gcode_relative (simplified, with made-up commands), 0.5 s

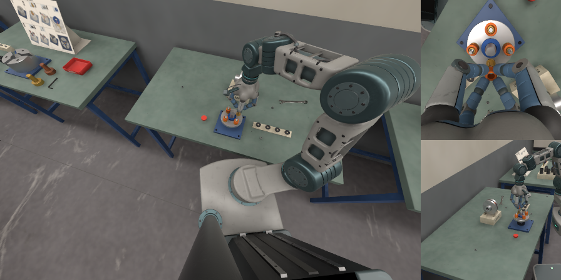R 413 -24 143, 0 0 -100, 92 -39 0, 18, tips 0 -18 157, 19 0 157, 0 18 157, -18 0 157. Base. Camera 0 158 684, 42 -4 -91, -9 -100 0

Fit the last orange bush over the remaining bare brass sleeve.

G91 G1 X0.3 Y0.2 Z-31.3 A0.0 B0.0 C0.0 S2.9
M100 (thumb) 0.0 -0.9 0.3
M100 (middle) 0.0 -0.9 -0.6
M100 (ring) -0.9 1.0 0.3
